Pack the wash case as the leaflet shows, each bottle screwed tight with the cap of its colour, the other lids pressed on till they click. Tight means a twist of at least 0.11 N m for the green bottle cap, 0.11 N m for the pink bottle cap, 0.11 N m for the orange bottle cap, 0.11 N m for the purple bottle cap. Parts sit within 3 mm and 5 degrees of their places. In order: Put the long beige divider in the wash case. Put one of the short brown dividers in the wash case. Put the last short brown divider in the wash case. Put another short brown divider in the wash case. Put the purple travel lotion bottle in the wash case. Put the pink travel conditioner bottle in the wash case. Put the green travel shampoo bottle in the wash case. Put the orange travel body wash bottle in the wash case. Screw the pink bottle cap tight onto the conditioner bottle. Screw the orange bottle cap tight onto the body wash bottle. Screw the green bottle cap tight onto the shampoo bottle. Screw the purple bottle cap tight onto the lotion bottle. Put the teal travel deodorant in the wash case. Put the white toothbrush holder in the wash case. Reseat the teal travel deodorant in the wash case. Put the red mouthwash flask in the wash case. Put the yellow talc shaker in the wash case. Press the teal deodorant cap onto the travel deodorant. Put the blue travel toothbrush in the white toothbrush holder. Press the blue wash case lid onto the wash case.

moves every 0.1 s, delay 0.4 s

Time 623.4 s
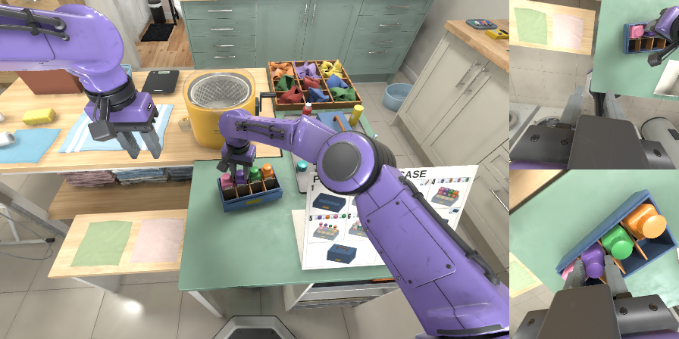C552 R490654363500600500599500483033e540568303 L445590329500600500600500500035e422506254 E500552

R500501499501434500500e506508502 Le500506497
R500499500500434500500
R500500500500434499500
R500500500500433499500
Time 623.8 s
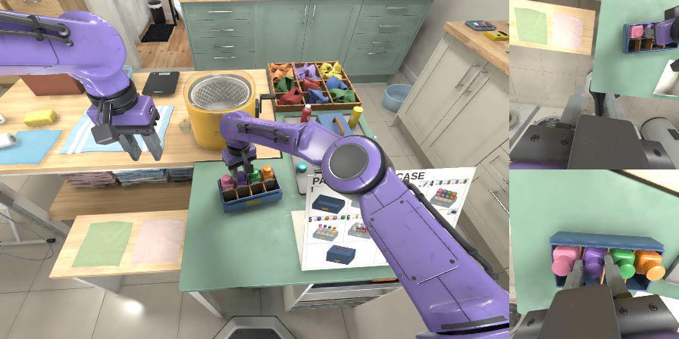C552 R490656363500600500581500559033e543571304 L445592329500600500600500500035e422505254 E500552

R501500500501445500500
R501500500500466500500
hold
hold
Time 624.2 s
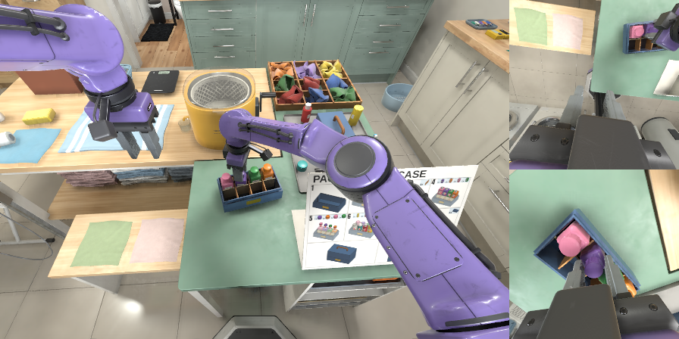C552 R490654363500600500515500599033e544573304 L445590329500600500600500500035e422506254 E500552

hold
hold
R500500500501500500496
hold
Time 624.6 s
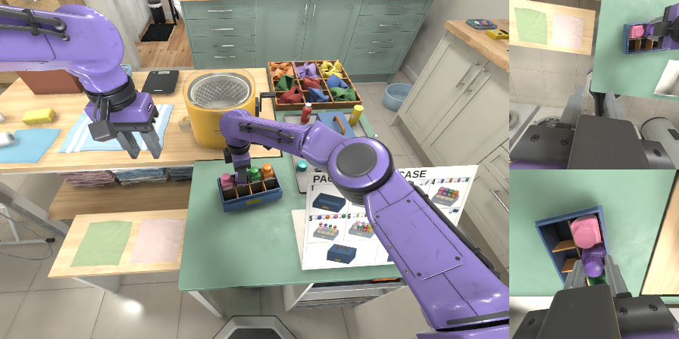C552 R490654363500600500475500597033e545574305 L445590329500600500600500500035e422506254 E500552

R500499500500500500496
hold
R499500500500500500496
R500500500
R500500500500500500496
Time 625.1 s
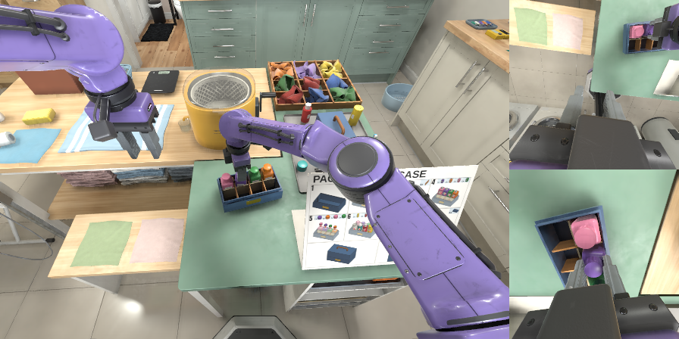C552 R490655363500600501475499597027e545574305 L445590329500600500600500500035e422506254 E500552

R500499500500501500505
hold
R500499500500500500500
hold
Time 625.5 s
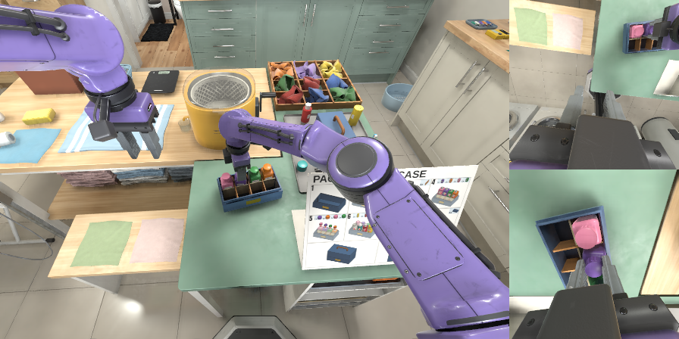C552 R490655363500600501475499597027e545574305 L445590329500600500600500500035e422506254 E500552

hold
R500500500500502500500
R500501500500510500500
R500501500500519500500
R500502500500526500500
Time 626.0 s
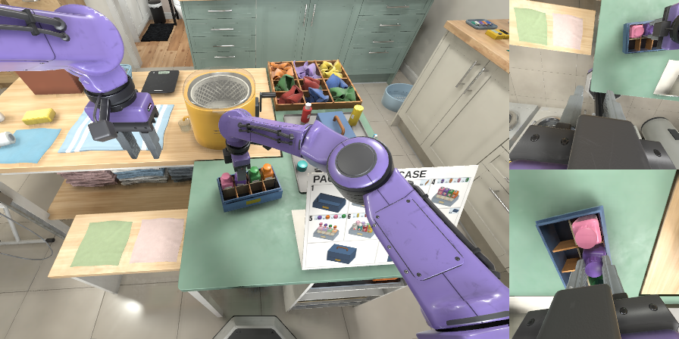C552 R490654363500600501475499597027e545574304 L445590329500600500600500500035e422506254 E500552

R500502500500528500500
R500503500500529500500
R500503500500529500500
R500502500500529500500
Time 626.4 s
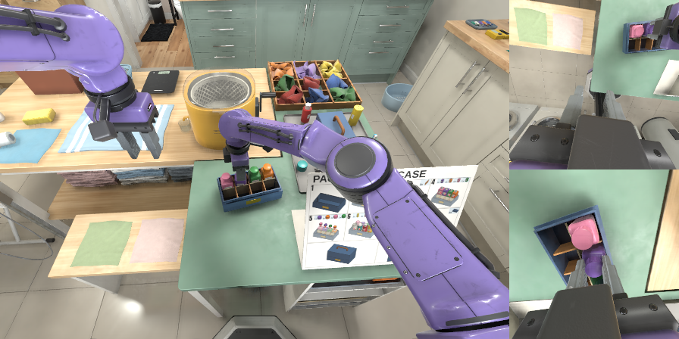C552 R490655363500600501489499599027e545574305 L445590329500600500600500500035e422506254 E500552

R500502500500529500500
R500502500500529500500
R500502500500529501500
R500502500500529501500
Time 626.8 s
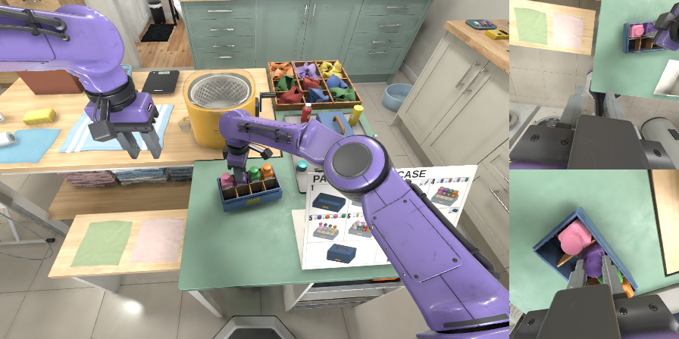C552 R490655363500600501523499597027e544572305 L445590329500600500600500500035e422506254 E500552

R500502500500530501500
R500502500499530500500
R500502500499529500500
R500502500500525500500
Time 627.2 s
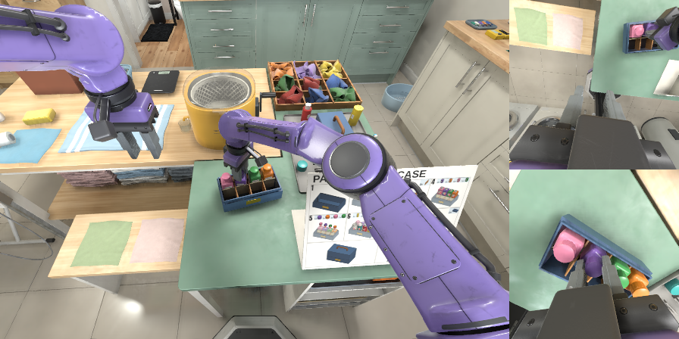C552 R490655363500600501555499584027e543571304 L445590329500600500600500500035e422506254 E500552

R500502500500521500500
R500502500500519500500
R500502500500518500500
R500502500500517500500
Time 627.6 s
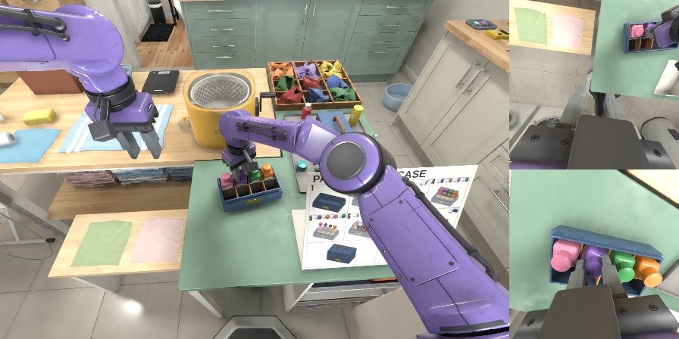C552 R490655363500600500580500560027e542569304 L445590329500600500600500500035e422506254 E500552

R500502500500517500500
R500502500500517500500
R500502500500518500500
R500502500500518500500
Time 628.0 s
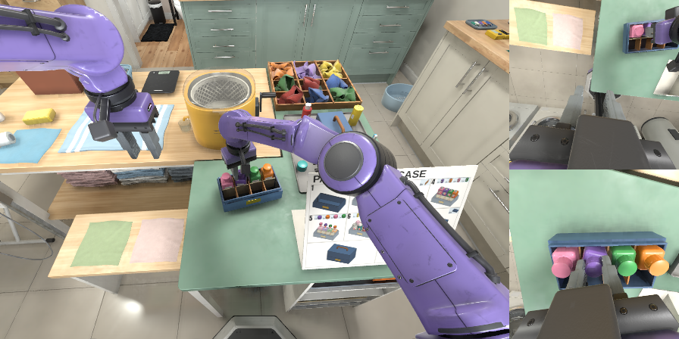C552 R490655363500600500592500540027e541568303 L445590329500600500600500500035e422506254 E500552

R500502500500517501500
R500502500500517501500
R500502500500517500500
R499502500500518500500
